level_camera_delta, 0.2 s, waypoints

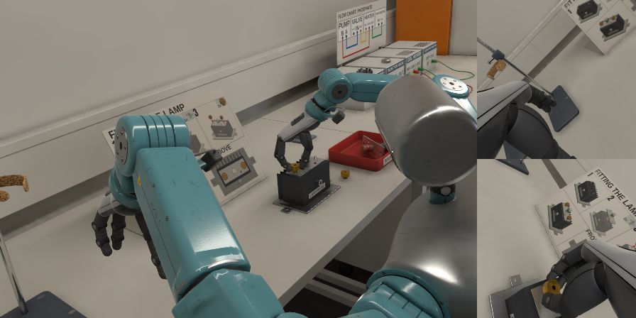R 95 494 1103, 0 100 0, -99 0 11, 16, tips 14 32 123, 24 63 125, 6 63 124. L -183 371 565, 0 100 0, 76 0 -65, 96, tips 15 12 123, 21 -106 124, 4 -106 125. Base. Camera 603, -4 39 92, 99 10 0

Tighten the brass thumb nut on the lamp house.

R499501500500555500485t503516495i498492498m500494498 L500500500 B500500500
